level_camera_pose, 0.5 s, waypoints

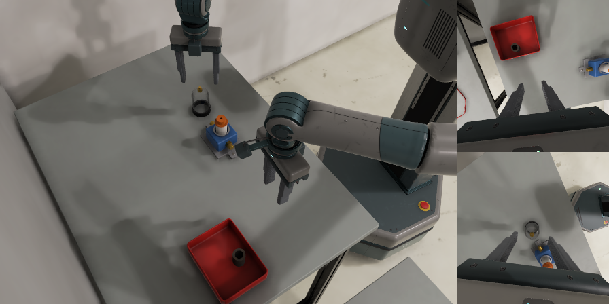R -84 901 873, 0 100 0, 100 0 -8, 82. L 105 862 490, 1 100 0, -47 0 88, 48. Camera 1041, 0 82 57, 100 0 0
R479725468500600500600500492082 L526715372501600500453500588048

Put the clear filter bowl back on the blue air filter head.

R479727469500600500600500501082 L526716372
